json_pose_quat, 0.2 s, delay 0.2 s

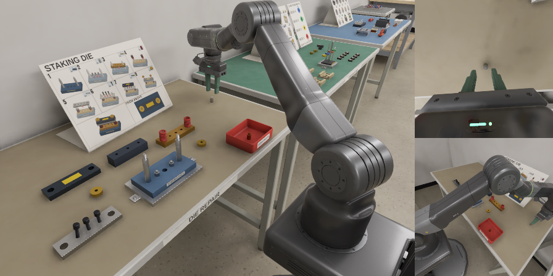R 717 -290 62, -1 0 -100, 100 7 -1, 34. Base. Camera -36 546 544, 57 -61 -54, -73 -68 0
{"arm": {"position": [0.717, -0.290, 0.062], "rotation": [0.005, -0.683, -0.730, 0.003], "gripper": 0.034}, "base": [0.000, 0.000, 0.000]}

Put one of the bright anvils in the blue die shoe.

{"arm": {"position": [0.717, -0.289, 0.057], "rotation": [0.002, -0.683, -0.730, 0.002]}}
